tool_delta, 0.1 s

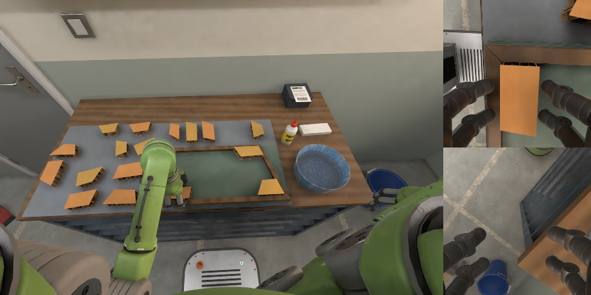R 517 595 150, 0 100 0, -69 0 72, 64, tips 18 -40 147, 18 40 147, -18 40 147, -18 -40 146. L -154 646 236, 0 100 0, -7 0 100, 49, tips 18 33 147, 18 -32 146, -18 -32 147, -18 33 147. Base. Head -3 56. Camera 704, 0 83 56, 100 0 0

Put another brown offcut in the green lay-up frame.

R500500500500500500501t500500500i500500500m500500500r500500499 L500501491500500500502t500502500i500498500m500498500r500502500 B500500500
